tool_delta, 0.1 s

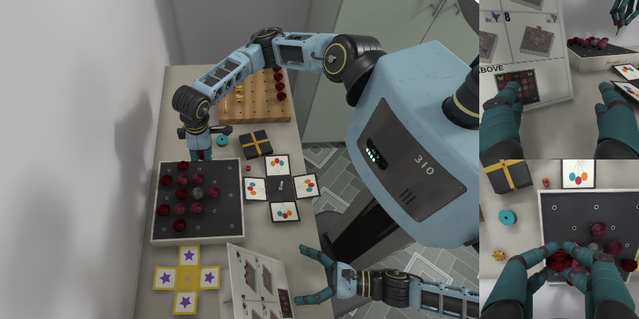R -111 730 470, 1 100 0, 5 0 -100, 4, tips 19 -8 128, 19 12 130, -19 6 127, -19 -11 130. L 162 827 154, -95 26 19, 20 0 98, 112, tips 19 66 131, 19 -66 131, -19 -66 131, -19 66 131. Base. Camera 1642, 0 85 53, 100 1 0

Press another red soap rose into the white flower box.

R493566498500499499496t500502500i500491496m500497499r500510496 L500500500500500500500t500500500i500500500m500500500 B500500500
